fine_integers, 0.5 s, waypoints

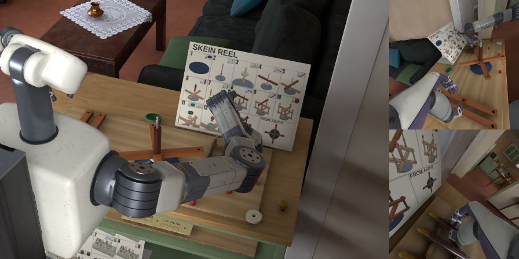R 655 -316 753, -1 -1 -100, 15 -99 0, 8, tips 15 35 124, 24 58 126, 6 59 125, -9 40 61, -21 40 55. L 457 251 931, -22 -27 -94, -78 62 0, 35, tips 15 -22 124, 24 -72 125, 6 -72 126, -10 -40 66, -21 -39 60. Base. Camera -631 -614 1928, 72 28 -64, 40 -92 6
65499,-31579,75309,31282,2355,-97,840,1523,3508,12427,2438,5831,12598,559,5865,12517,-949,4000,6091,-2070,4043,5477,45740,25125,93132,12253,-25313,2157,3493,1475,-2187,12404,2355,-7172,12506,573,-7189,12555,-986,-4014,6606,-2137,-3864,5983,0,0,0

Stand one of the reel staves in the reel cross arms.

65393,-31319,76916,31423,2509,74,0,1628,5116,11827,2216,4793,12224,577,5158,12191,-945,4097,5727,-2109,4137,5090,45735,25142,93128,12253,-25312,2160,3513,1479,-2197,12405,2355,-7155,12503,570,-7174,12550,-992,-4012,6545,-2114,-3860,5989,-1,9,1
